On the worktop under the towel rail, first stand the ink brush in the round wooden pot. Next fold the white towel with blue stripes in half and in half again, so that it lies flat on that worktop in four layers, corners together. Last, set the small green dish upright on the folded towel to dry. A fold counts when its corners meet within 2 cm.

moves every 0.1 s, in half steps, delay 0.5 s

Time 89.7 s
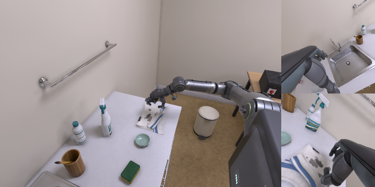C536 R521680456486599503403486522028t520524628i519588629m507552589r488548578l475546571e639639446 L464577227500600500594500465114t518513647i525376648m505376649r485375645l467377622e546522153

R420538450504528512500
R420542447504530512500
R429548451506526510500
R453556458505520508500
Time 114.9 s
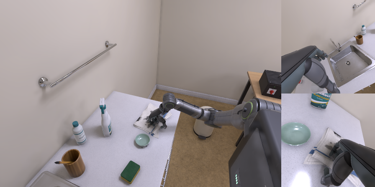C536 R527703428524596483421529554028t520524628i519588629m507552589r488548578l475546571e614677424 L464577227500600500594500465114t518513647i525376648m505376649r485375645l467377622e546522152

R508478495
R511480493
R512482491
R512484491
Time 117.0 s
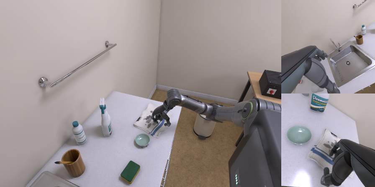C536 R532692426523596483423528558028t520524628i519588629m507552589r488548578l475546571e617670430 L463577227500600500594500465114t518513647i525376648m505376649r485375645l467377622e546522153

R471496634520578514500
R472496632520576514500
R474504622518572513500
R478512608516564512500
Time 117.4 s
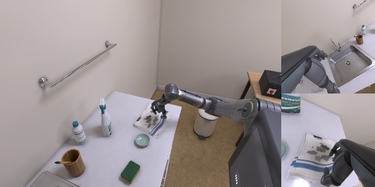C536 R528688443512598483445520581028t520524628i519588629m507552589r488548578l475546571e616663436 L463577227500600500594500465114t518513647i525376648m505376649r485375645l467377622e546522153

R483522583514550508500
R488526558510536506500
R494528534508520502500
R497524512
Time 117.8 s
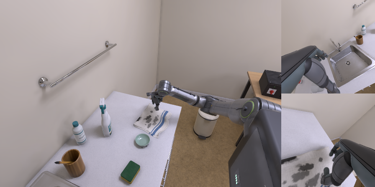C536 R522688467498600491486509599028t520524628i519588629m507552589r488548578l475546571e607662437 L463577227500600500594500465114t518513647i525376648m505376649r485375645l467377622e546522153

R501516503
R501506498
R501502498502500501500
hold
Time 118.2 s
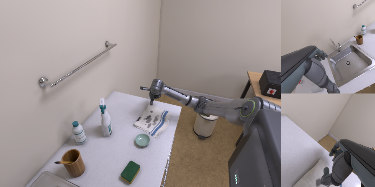C536 R518691484490600500518502598028t520524628i519588629m507552589r488548578l475546571e598663436 L463577227500600500594500465114t518513647i525376648m505376649r485375645l467377622e546522153

hold
R501502498500494500500
R500508500499484497500
R498520503500470496500
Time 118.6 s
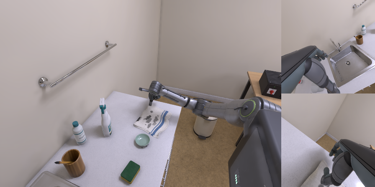C536 R517694486490600502522500598028t520524628i519588629m507552589r488548578l475546571e596665434 L464577227500600500594500465114t518513647i525376648m505376649r485375645l467377622e546522152

R497530505500458496500
R496536507500454496500
R496536507500456496500
R497534505500468496500
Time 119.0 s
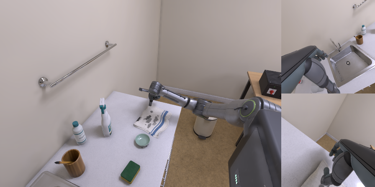C536 R517695486490599502521500598028t520524628i519588629m507552589r488548578l475546571e596665434 L463577227500600500594500465114t518513647i525376648m505376649r485375645l467377622e546522153

R499528502501480498500
R500522500500490500500
R501514498
hold
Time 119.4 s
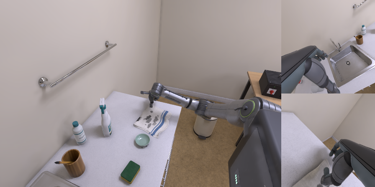C536 R516699487493600500500500600028t520524628i519588629m507552589r488548578l475546571e601666434 L463577227500600500594500465114t518513647i525376648m505376649r485375645l467377622e546522153

hold
hold
Rt500501500i500499500
Rt500505500i500495500
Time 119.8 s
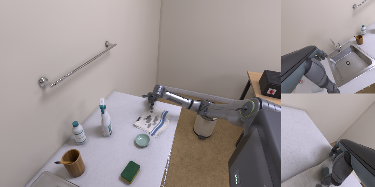C536 R516705488495600499484500599028t520524628i519588629m507552589r488548578l475546571e603667433 L463577227500600500594500465114t518513647i525376648m505376649r485375645l467377622e546522153

R503502499
Ri501495501
Rt501502501i501495501
Rt501502501i501495500
Rt500502501i500495500
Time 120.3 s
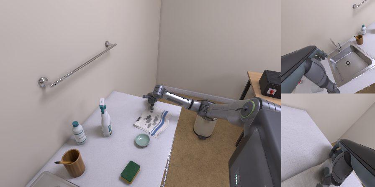C536 R515706487495600499484500599027t520525627i519587629m507552589r488548578l475546571e603667433 L463577227500600500594500465114t518513647i525376648m505376649r485375645l467377622e546522153

Rt500503501i500495500
Rt500503500i500495500
Rt501503500i501495500
Rt501503501i501495500
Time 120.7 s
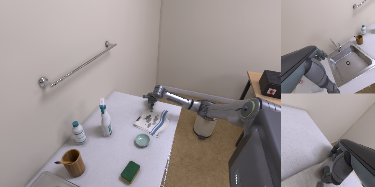C536 R515706487495600499484500599019t520529628i521581630m507552589r488548578l475546571e603667433 L464577227500600500594500465114t518513647i525376648m505376649r485375645l467377622e546522153

Rt501503501i501495500
Rt500503501i500495500
Rt500503501i500495500
Rt500503500i501495500
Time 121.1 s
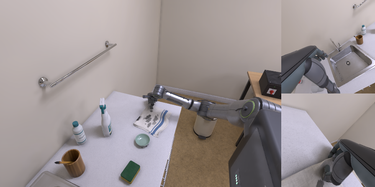C536 R515706487495600499484500599012t520533627i521575630m507552588r488548578l475546571e603667433 L463577226500600500594500465114t518513647i525376648m505376649r485375645l467377622e546522153

Rt500504501i501495500
Rt500504500i501494499
Rt500504500i500495499
Rt500504500i500495499
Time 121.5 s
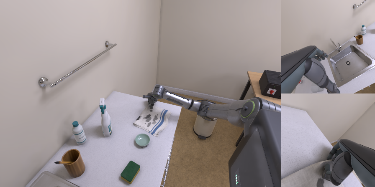C536 R515706487495600499484500599006t521537628i522569630m507552588r488548578l475546571e603667433 L464577226500600500594500465114t518513647i525376648m505376649r485375645l467377622e546522153

Rt500504501i501495499
Rt500504501
Rt500501500i500498499
Rt501505497i501494496m500500497r500500498l500501498
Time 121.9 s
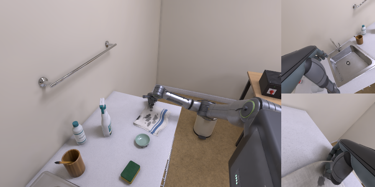C536 R515706487495600499484500599000t521541628i523564630m507552588r488548578l475546571e603667433 L463577227500600500594500465114t518513647i525376648m505376649r485375645l467377622e546522153

Rt501509496i502491494m500500496r500500496l501500497
Rt501510496i502490494l501500497
Rm500500496r500500496l501501497
Rm500500496r500500497l501501497
Rm500500496r500500497l500500497
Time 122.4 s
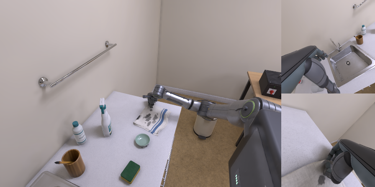C536 R515706487495600499484500599000t521543628i523562631m507552588r488548578l475546571e603667433 L464577226500600500594500465114t518513647i525376648m505376649r485375645l467377622e546522153

Rm500500496r500500497l500500497
Rm500500496r499501497l500500497
Rr499501497l500501497
R502494497502500501500m500501497r500501497
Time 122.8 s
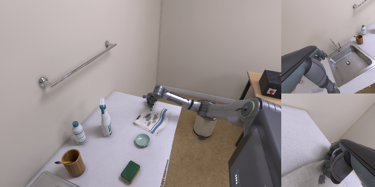C536 R515706487495600499484500599000t521544627i526561630m507552584r489548574l475547567e603667433 L463577227500600500594500465114t518513647i525376648m505376649r485375645l467377622e546522153

R501484494504502500500r500501498
R498464487510502503500m500501498r500501498l500501499
R493442480514502504500r499502499
R486426468518504506500l500501499
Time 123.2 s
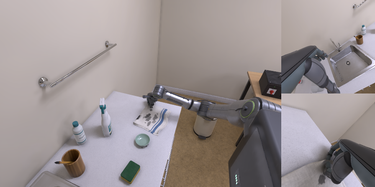C536 R515706487495600499484500599000t521544627i525561630m507552579r489548571l475548563e603667433 L463577227500600500594500465114t518513647i525376648m505376649r485375645l467377622e546522153

R481416458519506507500r500502499
R474414442519508507500r500501499
R468418432520508510500
R462430419520510510500
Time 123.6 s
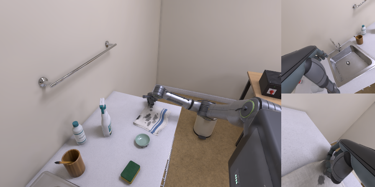C536 R515704487494600501484498599000t521544627i525561630m507553576r488549568l474548561e604667433 L463577227500600500594500465114t518513647i525376648m505376649r485375645l467377622e546522153

R457442412520510510500
R456458406518512509500
R457472409515510509500
R464486423512508507500
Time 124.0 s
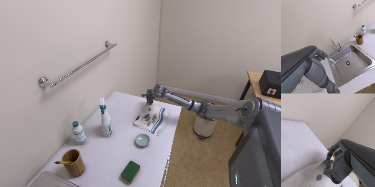C536 R512690481490599513487486598000t521544627i525561630m508553575r488551567l474549560e601669431 L464577227500600500594500465114t518513647i525376648m505376649r485375645l467377622e546522153

R475494443509506505500
R486498468
R496500488503502502500
hold
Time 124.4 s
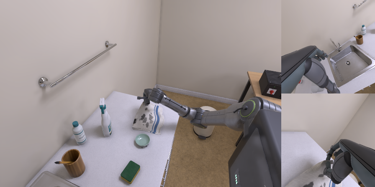C536 R505679467485596525495474596000t521544627i525561630m508553575r488551567l474549560e590677421 L463577227500600500594500465114t518513647i525376648m505376649r485375645l467377622e546522153

hold
hold
hold
hold
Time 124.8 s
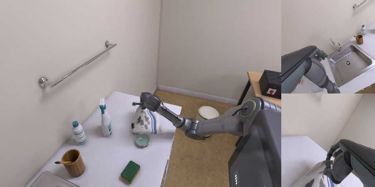C536 R500677456483593532500468595000t521544627i525561630m508553575r488551567l474549560e580685407 L463577226500600500594500465114t518513647i525376648m505376649r485375645l467377622e546522153

hold
R503498499
hold
hold
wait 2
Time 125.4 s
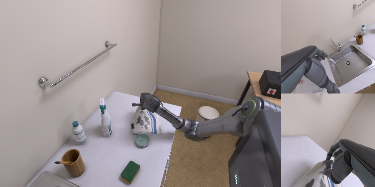C536 R499678456483593533500467594000t521544627i525561630m508553575r488551567l474549560e580685406 L463577226500600500594500465114t518513647i525376648m505376649r485375645l467377622e546522152

hold
R495500509497500498500
R487504522490498497500
R474508540481496496500
R466516557475494495500
R458524566471492494500
R458536570469492493500
R458546566467490492500
R460552563470490492500
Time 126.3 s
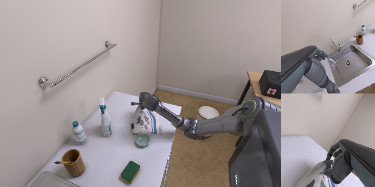C536 R498678457483594531499469595000t521544627i525561630m508553575r488551567l474549560e579684408 L463577226500600500594500465114t518513647i525376648m505376649r485375645l467377622e546522153

R464556556473490491500
R469556552476492493500
R476554548478494494500
R480550546480494495500
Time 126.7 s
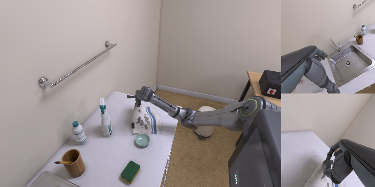C536 R490684468488598512494487599000t521544627i525561630m508553575r488551567l474549560e576674419 L463577227500600500594500465114t518513647i525376648m505376649r485375645l467377622e546522152

R483544544483494497500
R485536540486496496500
R487526537489496498500
R489518531491498499500
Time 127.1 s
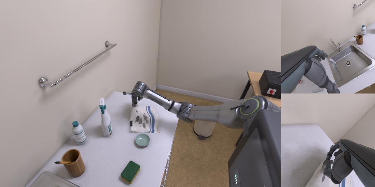C536 R484694477494600494488505599000t521544627i525561630m508553575r488551567l474549560e570665425 L463577227500600500594500465114t518513647i525376648m505376649r485375645l467377622e546523152

R493512524493498500500
R495508516
R499504509
hold
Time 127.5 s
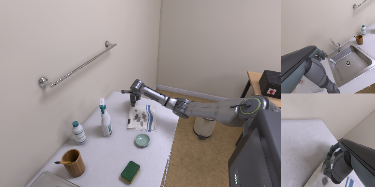C536 R481702485498598483485517598000t521544627i525561630m508553575r488551567l474549560e563658428 L463577227500600500594500465114t518513647i525376648m505376649r485375645l467377622e546523152

hold
hold
hold
R502496501t500502498i498498496m500500503r500499502l501499502
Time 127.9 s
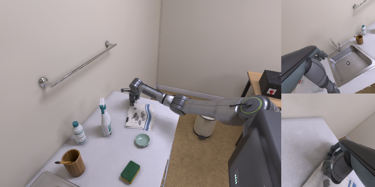C536 R479705489498598478484521596000t521544627i525561630m508553575r488551567l474549560e559653429 L463577227500600500594500465114t518513647i525376648m505376649r485375645l467377622e546523152

Rt500490502i497513500m500498508r500499505l501499504
R501496503502500501500t499482501i496523500m500500509r500496508l501498508
R502496501t500481502i497521501m500500507r500498509l500498505
R502496501503500499500t499488501i497516500m500500506l500499503
R502494501503500499500t499495500r500500503l500500502
R502494501r500500502
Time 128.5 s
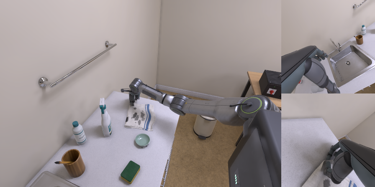C536 R479705489498598479484521597000t520544627i525561630m507553576r488551567l474549561e558653429 L463577227500600500594500465114t518513647i525376648m505376649r485375645l467377622e546523152

R502494504503500502500m500500501l500500502
R502492504t500500499l500500502
R502484504506502501500
R502474504509502501500l501500501
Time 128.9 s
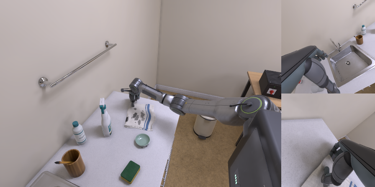C536 R479704490498598480484520597024t520525629i520584630m508552586r488548577l474547567e558653429 L463577227500600500594500465114t518513647i525376648m505376649r485375645l467377622e546523152

R508462502513506501500
R518454501515510502500
R534456494518516501500
R551466489518520501500
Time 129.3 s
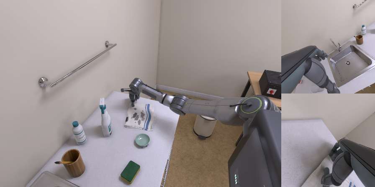C536 R479704490497598481484518597028t519524628i519588630m507552588r488548579l474547570e559653429 L463577227500600500594500465114t518513647i525376648m505376649r485375645l467377622e546523152

R560484482516522500500
R560496482512522500500
R545506483505516499500
R530510488501512498500
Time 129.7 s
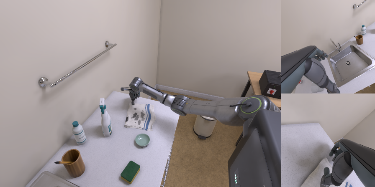C536 R480698491496599488487511599028t519524628i519588630m507552588r488548579l475547571e561654430 L463577227500600500594500465114t518513647i525376648m505376649r485375645l467377622e546523152

hold
hold
R504500498500500500500
hold
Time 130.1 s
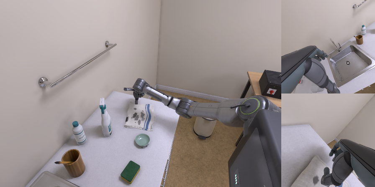C536 R489694490494600499500501600028t519524628i519588630m507552588r488548579l475547571e569661429 L464577227500600500594500465114t518513647i525376648m505376649r485375645l467377622e546523152

hold
R504504500500502500500
R506514501
R512528503500506500500
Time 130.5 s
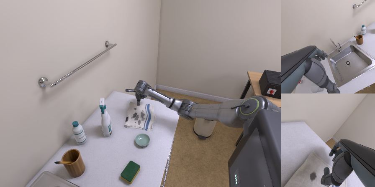C536 R492696489495600500505500600028t519524628i519588630m507552588r488548579l475547571e572663428 L463577227500600500594500465114t518513647i525376648m505376649r485375645l467377622e546522152

R515538502500508500500
R515540502
R511538502500504500500
R506528501
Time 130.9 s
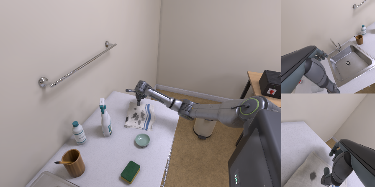C536 R493696488495600501505500600028t519524628i519588630m507552588r488548579l475547571e572663428 L463577227500600500594500465114t518513647i525376648m505376649r485375645l467377622e546522152

R503518499
hold
hold
Ri500499500
